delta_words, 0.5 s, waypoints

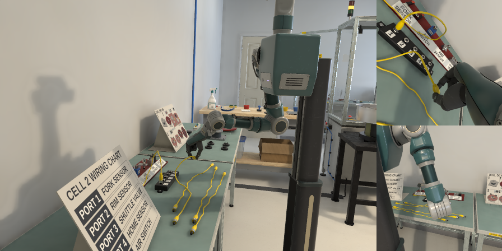R 43 422 1432, 7 96 26, -97 1 24, 1, tips 15 37 123, 16 60 124, 6 45 62, -10 42 56, -22 42 51. Base. Camera 535, 1 18 98, 100 -3 0

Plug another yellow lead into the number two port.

R left 63 up 12 near 109 tipnear 36 ccw 12 tipleft 5 close 1t505534482i507467482m500500501r500501499l501499501 B500500500
